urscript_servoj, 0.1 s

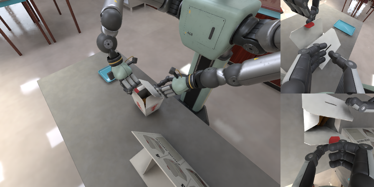R joints 117 21 -114 86 -54 38 68, 585 -9 1020, -5 40 -91, -12 91 41, 0, tips 0 0 145, 23 11 108, 0 11 108, -23 11 108. L joints -37 135 20 140 6 -8 -163, 458 56 1013, 38 -73 -57, -85 -52 9, 4, tips 0 12 145, 23 -10 146, 0 -10 147, -23 -11 147. Torso joints 678. Base. Camera 789 358 1531, -36 -50 -79, -78 62 -4
servoj([2.0467, 0.3710, -1.9915, 1.4953, -0.9363, 0.6630, 1.1788]) # right
rq_move(255) # right
set_thumb([0.000, 0.000, 0.145]) # right
set_index([0.023, 0.011, 0.108]) # right
set_middle([0.000, 0.011, 0.108]) # right
set_ring([-0.023, 0.011, 0.108]) # right
servoj([-0.6408, 2.3549, 0.3560, 2.4504, 0.1030, -0.1320, -2.8467]) # left
rq_move(246) # left
set_thumb([0.000, 0.012, 0.145]) # left
set_index([0.023, -0.010, 0.146]) # left
set_middle([0.000, -0.010, 0.147]) # left
set_ring([-0.023, -0.011, 0.147]) # left
set_torso([0.678])
set_base([0.000, 0.000, 0.0000])

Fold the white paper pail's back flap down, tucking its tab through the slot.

set_index([0.023, 0.012, 0.108]) # right
servoj([-0.6618, 2.3529, 0.3527, 2.4478, 0.1126, -0.1414, -2.8671]) # left
set_middle([0.000, -0.010, 0.146]) # left
set_base([0.000, 0.000, 0.0002])
